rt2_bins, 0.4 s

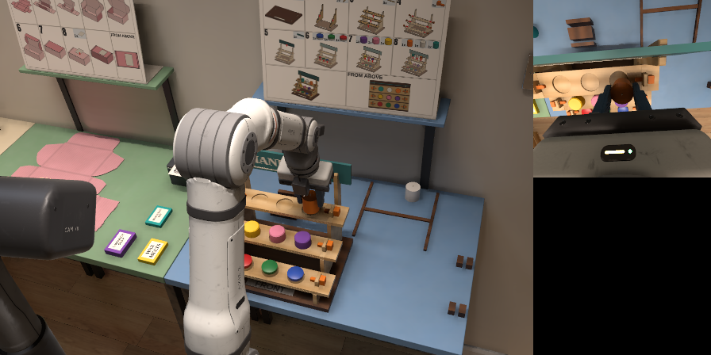R 506 -188 203, 18 -8 -98, -39 -92 0, 37. Base. Camera -417 -141 1090, 75 4 -66, -4 -99 -11

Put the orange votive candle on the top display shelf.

0 135 129 124 127 127 127 255 128 128 128
